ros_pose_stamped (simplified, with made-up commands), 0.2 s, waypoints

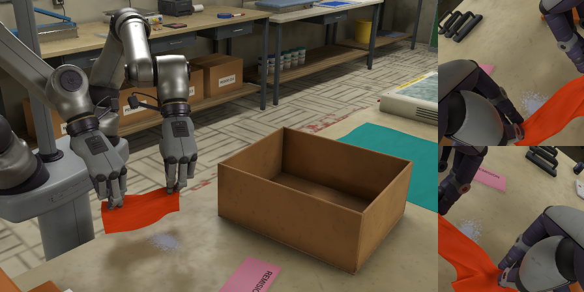R 495 -266 102, -5 8 -100, 93 -37 -8, 0, tips 16 44 138, 23 59 139, 5 56 138, -11 28 71. L 564 -157 102, -11 -1 -99, -75 65 8, 0, tips 17 -44 137, 23 -58 138, 6 -55 137, -11 -28 71. Camera 1109 -880 608, -46 78 -42, 86 50 0
right_pose: {position: {x: 0.4953, y: -0.2659, z: 0.1025}, orientation: {x: -0.826, y: -0.562, z: 0.000, w: 0.046}}
right_gripper: {position: 0.0000}
right_thumb: {thumb_x: 0.0163, thumb_y: 0.0437, thumb_z: 0.1381}
right_index: {index_x: 0.0230, index_y: 0.0589, index_z: 0.1391}
right_middle: {middle_x: 0.0055, middle_y: 0.0558, middle_z: 0.1384}
right_ring: {ring_x: -0.0110, ring_y: 0.0280, ring_z: 0.0705}
left_pose: {position: {x: 0.5645, y: -0.1572, z: 0.1025}, orientation: {x: 0.415, y: -0.908, z: -0.020, w: 0.053}}
left_gripper: {position: 0.0000}
left_thumb: {thumb_x: 0.0171, thumb_y: -0.0437, thumb_z: 0.1369}
left_index: {index_x: 0.0230, index_y: -0.0578, index_z: 0.1381}
left_middle: {middle_x: 0.0055, middle_y: -0.0549, middle_z: 0.1371}
left_ring: {ring_x: -0.0110, ring_y: -0.0280, ring_z: 0.0707}

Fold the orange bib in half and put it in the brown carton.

right_pose: {position: {x: 0.4866, y: -0.2586, z: 0.1025}, orientation: {x: -0.816, y: -0.573, z: 0.010, w: 0.073}}
right_thumb: {thumb_x: 0.0201, thumb_y: 0.0757, thumb_z: 0.1243}
right_index: {index_x: 0.0210, index_y: 0.0399, index_z: 0.1311}
right_middle: {middle_x: 0.0055, middle_y: 0.0418, middle_z: 0.1301}
right_ring: {ring_x: -0.0109, ring_y: 0.0273, ring_z: 0.0714}
left_pose: {position: {x: 0.5534, y: -0.1475, z: 0.1030}, orientation: {x: 0.429, y: -0.900, z: -0.044, w: 0.064}}
left_thumb: {thumb_x: 0.0200, thumb_y: -0.0721, thumb_z: 0.1243}
left_index: {index_x: 0.0218, index_y: -0.0424, index_z: 0.1314}
left_middle: {middle_x: 0.0055, middle_y: -0.0436, middle_z: 0.1306}
left_ring: {ring_x: -0.0109, ring_y: -0.0278, ring_z: 0.0711}
